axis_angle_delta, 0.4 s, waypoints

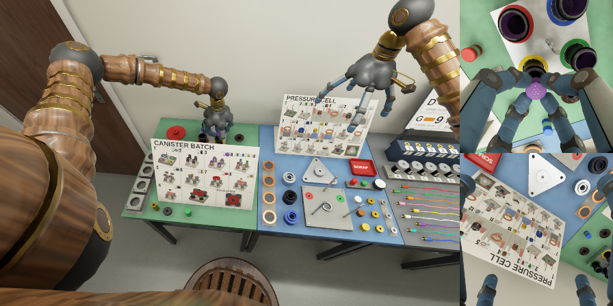R 750 -214 1236, 0 0 -100, 0 100 0, 195, tips 0 -110 179, 109 0 179, 0 109 179, -109 0 179. L 709 276 961, 7 5 -100, 81 59 9, 24, tips 0 21 179, 22 0 179, 0 -23 179, -22 0 179. Base. Camera 108 23 1719, 54 18 -82, 31 -95 0

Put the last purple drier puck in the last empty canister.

right position: 0.0 0.0 0.0; thumb: 0.0 0.0 0.0; index: 0.0 0.0 0.0; middle: 0.0 0.0 0.0; ring: 0.0 0.0 0.0
left position: 0.1 0.0 -2.0; gripper: 0.9; thumb: 0.0 -0.9 -0.5; index: -1.2 0.1 -0.6; middle: 0.1 1.4 -0.7; ring: 1.1 0.0 -0.5
base: 0.0 0.0 0.0
